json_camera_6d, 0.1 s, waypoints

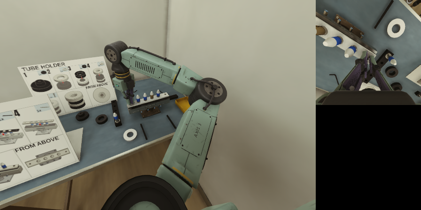R -153 -21 568, 0 73 68, -54 57 -61, 4. Base. Head -16 43. Camera 494, 0 -73 -68
{"arm": {"position": [-0.153, -0.021, 0.568], "rotation": [0.840, 0.370, -0.397, -0.542, 0.575, -0.613], "gripper": 0.004}, "base": [0.000, 0.000, 0.000], "head": [-0.281, 0.749]}

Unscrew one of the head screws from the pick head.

{"arm": {"position": [-0.153, -0.022, 0.568], "rotation": [0.836, 0.374, -0.401, -0.548, 0.572, -0.610], "gripper": 0.014}, "base": [-0.001, 0.000, 0.000], "head": [-0.270, 0.740]}
